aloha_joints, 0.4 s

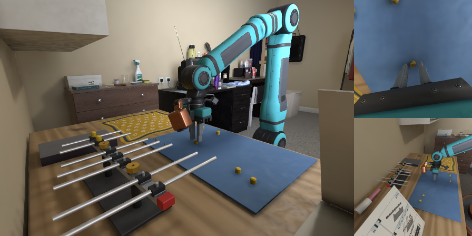R joints 18 -4 123 0 61 -8, 545 -161 35, 0 0 -100, 19 98 0, 26. Base. Camera 1112 200 303, -75 -60 -27, -62 79 -3
[0.322, -0.064, 2.141, 0.000, 1.066, -0.132, 0.23, 0.000, 0.000, 0.000]

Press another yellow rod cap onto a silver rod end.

[0.324, -0.055, 2.157, -0.001, 1.041, -0.134, 0.23, 0.000, 0.000, 0.000]
